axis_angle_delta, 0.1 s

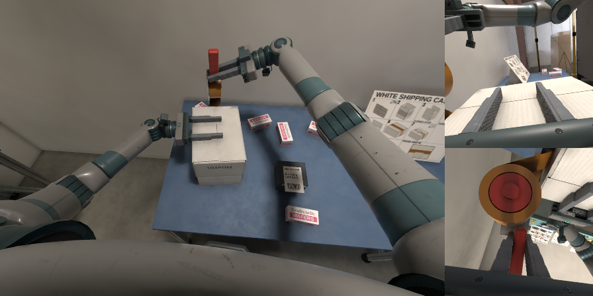R 736 139 1139, -12 92 -37, -97 -18 -13, 22. L 597 89 1011, 21 -98 -2, -98 -21 0, 70. Base. Head 8 58. Camera 125 11 1625, 52 7 -85, 14 -99 0

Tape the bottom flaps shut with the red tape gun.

right position: -0.2 0.0 0.1; rotation: -0.21 0.97 0.14 1.4; gripper: 1.2
left position: -0.1 0.1 -0.6; rotation: 0.94 0.35 0.04 0.5
